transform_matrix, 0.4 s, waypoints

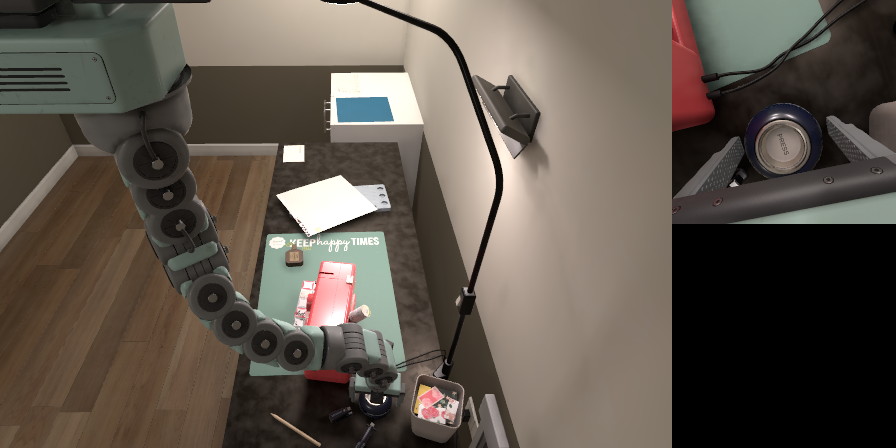R 504 10 -1, 3 17 -98, 99 -13 0, 110. Base. Camera 396 -596 1148, 0 76 -65, 100 -1 0
matrix: 0.127 0.992 0.027 0.504 0.976 -0.130 0.174 0.010 0.176 0.004 -0.984 -0.001; gripper: 0.110
base: 0.000 0.000 0.000

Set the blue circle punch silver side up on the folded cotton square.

matrix: 0.127 0.992 0.027 0.503 0.976 -0.130 0.173 0.010 0.175 0.004 -0.985 -0.002; gripper: 0.052
